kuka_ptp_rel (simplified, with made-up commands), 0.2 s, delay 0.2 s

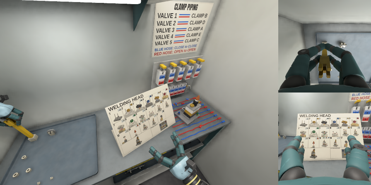R joints -38 37 -22 134 8 10 94, 357 -64 1011, 77 64 7, 64 -77 0, 112, tips 19 -66 131, 19 66 131, -19 66 131, -19 -66 131. L joints 94 92 -96 57 -88 81 -96, 344 726 1018, 11 6 -99, 49 -87 0, 0, tips 19 6 130, 19 -5 130, -19 -13 131, -19 13 131. Torso joints 760. Base. Camera 136 16 1473, 77 12 -62, 16 -99 0

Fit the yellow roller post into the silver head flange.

L: PTP_REL {A1 0.38, A2 0.16, A3 0.85, A4 0.39, A5 -0.71, A6 1.02, A7 0.24}
